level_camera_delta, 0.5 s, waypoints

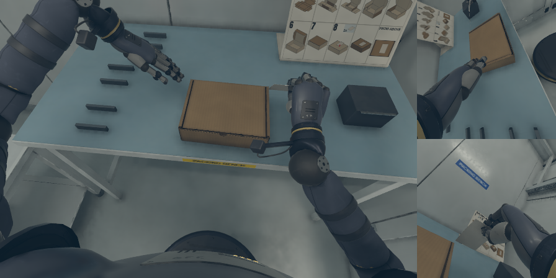R 212 375 387, 11 46 88, 6 -89 46, 0, tips 15 43 122, 21 52 126, 1 51 125, -12 47 119, -28 49 109. L -181 399 429, -20 98 -4, -96 -21 -18, 30, tips 56 -104 74, 27 -143 97, 4 -154 102, -17 -145 98, -40 -123 85. Base. Head 7 58. Camera 1346, 0 85 52, 100 0 0

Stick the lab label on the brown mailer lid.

R377495525500500500500t501516493i499483492m504490495r500501501l500500500 L500500500500500500499t500500500i500500500m500500500r499499500l500499499 B500500500
